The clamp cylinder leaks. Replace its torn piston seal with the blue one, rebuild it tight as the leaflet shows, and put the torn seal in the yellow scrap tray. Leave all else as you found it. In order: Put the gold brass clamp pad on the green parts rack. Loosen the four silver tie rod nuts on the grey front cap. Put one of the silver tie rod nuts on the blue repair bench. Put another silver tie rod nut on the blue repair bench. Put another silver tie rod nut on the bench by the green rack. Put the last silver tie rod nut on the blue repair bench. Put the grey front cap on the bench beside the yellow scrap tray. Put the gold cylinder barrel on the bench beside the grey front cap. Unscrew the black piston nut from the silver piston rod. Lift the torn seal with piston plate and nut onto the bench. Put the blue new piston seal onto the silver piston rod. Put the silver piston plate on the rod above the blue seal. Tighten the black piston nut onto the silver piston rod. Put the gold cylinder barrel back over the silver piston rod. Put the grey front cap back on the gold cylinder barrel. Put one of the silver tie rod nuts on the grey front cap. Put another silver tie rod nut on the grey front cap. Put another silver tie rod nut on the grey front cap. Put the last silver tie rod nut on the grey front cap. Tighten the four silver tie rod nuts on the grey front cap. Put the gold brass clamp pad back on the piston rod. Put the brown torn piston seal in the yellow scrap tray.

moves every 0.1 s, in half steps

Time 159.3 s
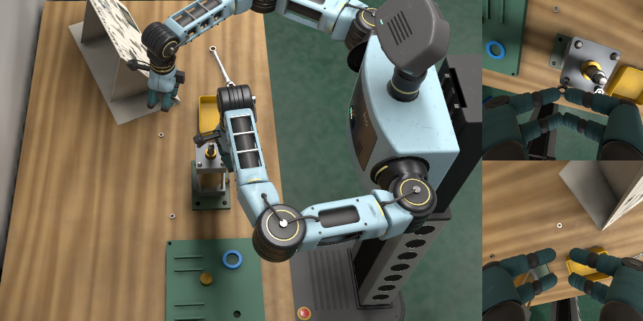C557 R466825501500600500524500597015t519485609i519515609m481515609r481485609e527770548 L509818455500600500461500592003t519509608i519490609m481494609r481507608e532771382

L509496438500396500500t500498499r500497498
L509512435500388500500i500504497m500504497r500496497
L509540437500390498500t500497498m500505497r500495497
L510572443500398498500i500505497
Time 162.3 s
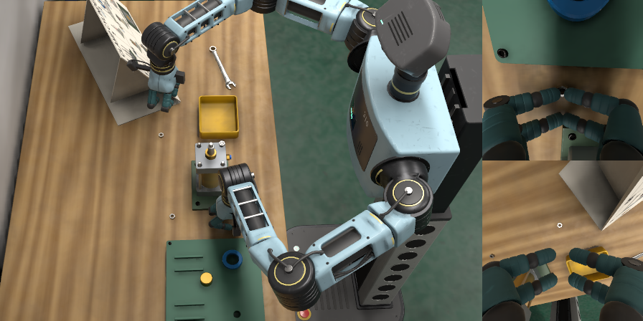C557 R466824501500600500524500597015t519485609i519515609m481515609r481485609e527770548 L511864434500600500400500490003t519509609i519490608m481494609r481507609e541791366

R537472471 Lt500503500i500497500m500496500r500504500
R554458458 Lt500505500i500495500m500494500r500505500
R573452442 L502490498t500512501i500487501m500486500r500513500
R590454429 L502472498t500520506i500478508m500478505r500521505
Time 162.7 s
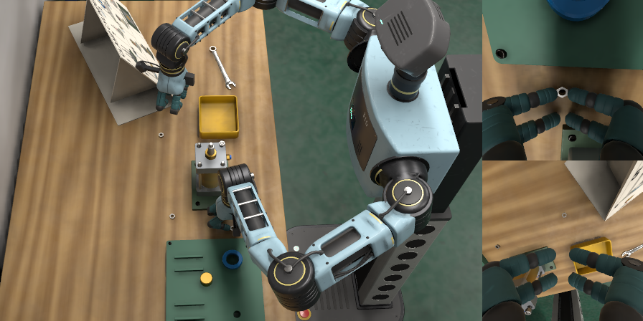C557 R474819495499600500524500597015t519485609i519515609m481515609r481485609e528767550 L511864434500600500400500491015t519515609i519484609m481487609r481513609e541791366

R602466421 L504452499502514500500t500526517i500470522m500469520r500530520
R609480416 L505438495502534500500t500523520i500479520m500474521r500526521
R611492415 L506438491500564500500m500483514
R612498413 L507444487500592500500t500506506i500494505r500508506
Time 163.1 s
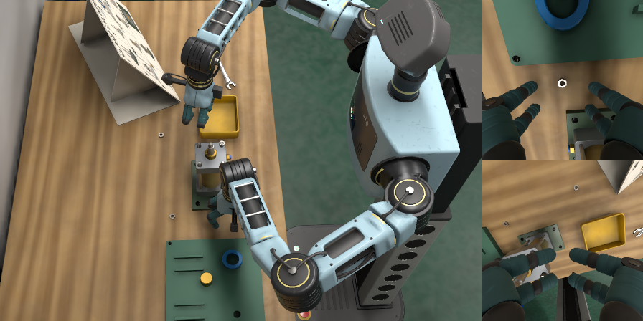C557 R491815481499600500524500597015t519485609i519515609m481515609r481485609e528765548 L511855433500600501400500507070t519544629i519458629m481457629r481543629e541787364

R602512419 L509454487500610500500m500497502r500503502
R587530432 L509456486500618500500
R561548453 L509458486500618500500i500499500
R534558474e491516482 L509458486500618502500
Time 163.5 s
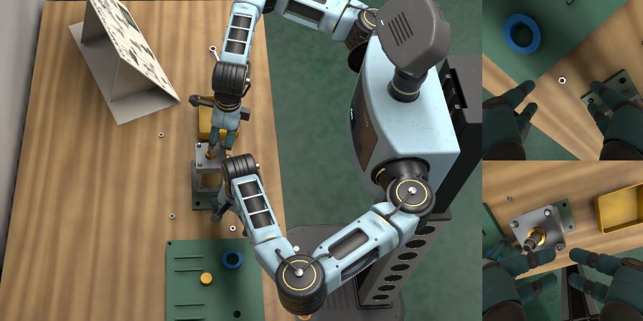C557 R506818469499600501524500597015t519485609i519515609m481515609r481485609e525765543 L513848431500600501426500567075t519546631i519454631m481454631r481546631e542782361

R514552491e495516493 L509458486500618500500
R506538499 L509458487500620500500
R504522501 L509458487500620500500
L511460486500620500500e509474487
